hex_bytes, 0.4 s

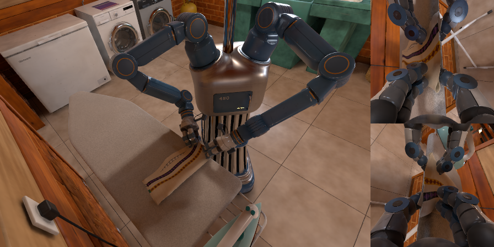R -30 695 535, 19 39 -90, -43 -79 -44, 14, tips 0 -20 116, 15 17 118, -15 17 118. L 34 694 474, -84 53 -13, 43 79 44, 12, tips 0 17 116, 15 -16 118, -15 -18 118. Camera 1586, -7 73 68, 100 10 0

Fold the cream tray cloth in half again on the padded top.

80B7D77F6800800800FF080084D8018007A58168007B081C80682B7F2800800800FFF8007B680280085C81280085C818
